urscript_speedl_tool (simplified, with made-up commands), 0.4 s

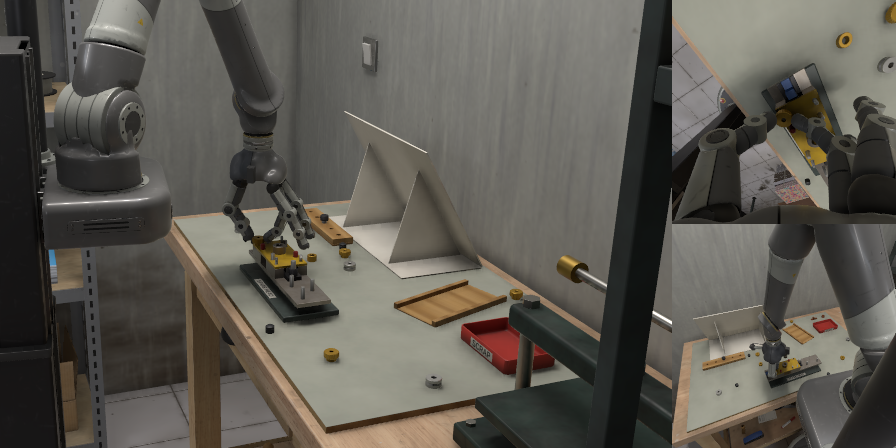R -141 601 1726, 0 100 1, 99 0 -16, 19, tips 0 -22 175, 30 99 175, 0 20 177, -30 99 175. Base. Camera 707, 1 32 95, 100 -3 0

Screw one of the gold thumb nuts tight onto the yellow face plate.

speedl(in_tool([0.004, 0.001, -0.001, 0.00, 0.00, 0.01]), a=5)
rq_move(249)
set_thumb([0.000, -0.008, 0.004])
set_index([0.000, 0.000, 0.000])
set_middle([0.000, 0.012, 0.006])
set_ring([0.000, 0.000, 0.000])
set_base([0.000, 0.000, 0.000])
